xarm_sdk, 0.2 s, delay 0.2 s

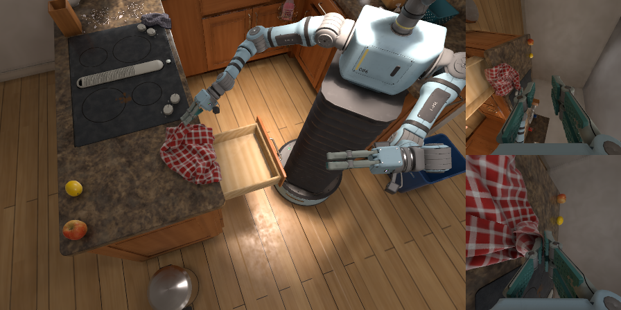R 467 -612 1063, 79 -41 -45, 35 -29 89, 2. L 553 -45 1353, 39 -89 -24, 23 -16 96, 30. Camera 923 -159 1970, -39 -20 -90, -45 89 0
right.set_servo_cartesian([467.3, -612.0, 1063.0, 116.6, -5.1, 60.1])
right.set_gripper_position(13)
left.set_servo_cartesian([553.5, -44.6, 1353.1, 104.1, 8.0, 25.9])
left.set_gripper_position(213)

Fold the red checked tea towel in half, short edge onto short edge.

right.set_servo_cartesian([435.8, -580.7, 1029.9, 123.8, -3.7, 64.2])
right.set_gripper_position(0)
left.set_servo_cartesian([553.5, -44.6, 1353.3, 104.1, 7.9, 26.0])
